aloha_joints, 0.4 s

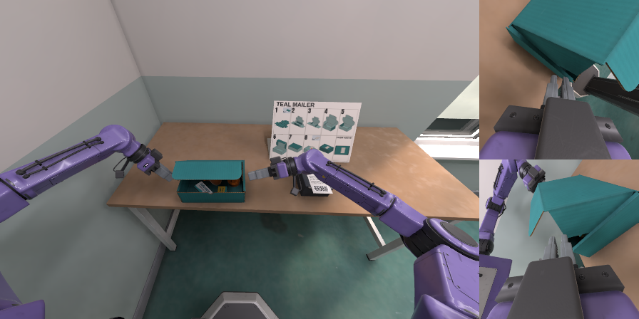R joints 62 50 111 97 -25 -61 -16, 509 -40 156, -5 95 -30, 75 -16 -64, 11. L joints 107 66 69 93 -31 -85 -13, 526 280 127, 1 -50 -87, -84 -47 26, 11. Torso joints 694. Base. Head 1 45. Camera 132 2 613, 71 1 -70, 1 -100 0
[1.866, 1.148, 1.198, 1.621, -0.538, -1.489, -0.232, 0.11, 1.081, 0.872, 1.939, 1.697, -0.431, -1.060, -0.275, 0.12, 0.694, 0.000, 0.000, 0.000, 0.012, 0.781]

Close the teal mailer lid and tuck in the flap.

[2.032, 1.029, 1.198, 1.596, -0.566, -1.741, -0.206, 0.62, 1.305, 0.818, 1.755, 1.652, -0.675, -1.164, -0.050, 0.12, 0.694, 0.000, 0.000, 0.000, 0.012, 0.780]
